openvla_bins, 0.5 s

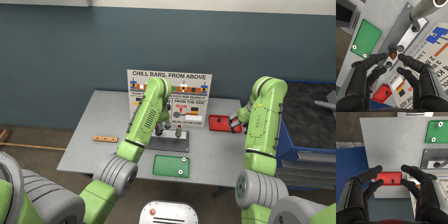R 324 74 702, 0 57 82, -100 -6 4, 40, tips 18 -28 147, 18 28 147, -18 28 146, -18 -28 146. L -36 63 763, 0 58 82, -45 -73 51, 24, tips 18 20 146, 18 -20 146, -18 -20 146, -18 20 146. Base. Head 5 55. Camera 1642, 0 -57 -82

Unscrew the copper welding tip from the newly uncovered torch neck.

128 128 128 128 128 128 81 128 128 128 128 128 128 128 128 128 128 128 128 129 132 124 128 171 190 49 128 128 128 128 128 128 128 128 128 128 128 128 128 128 128 128 128
